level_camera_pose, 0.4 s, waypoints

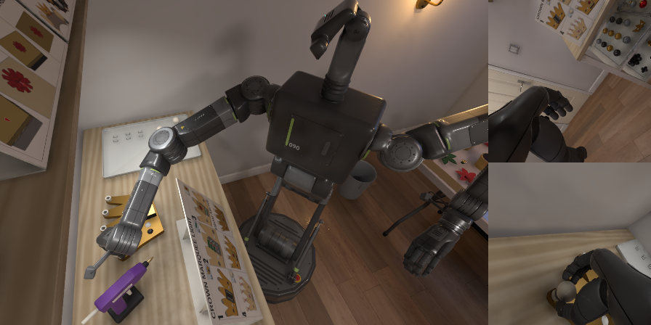R -382 834 312, 0 100 0, -86 0 51, 33, tips 16 22 124, 24 70 126, 6 71 126, -9 42 56, -22 41 51. L 567 735 256, 4 90 -44, 94 11 32, 60, tips 15 -9 124, 21 -84 125, 4 -84 125, -12 -85 122, -27 -84 111. Base. Camera 896, 4 75 66, 100 -5 0
R405708328500600500414500551033t500500500i500500500m500500500r500500500l500500500 L642684314504590456594511532060t500500500i500500500m500500500r500500500l500500500 B500500500

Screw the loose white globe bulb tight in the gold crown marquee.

R404709328500600500403500475039t499499500i500504500m500503500r499498506l501499507 Lr500499500l499497498
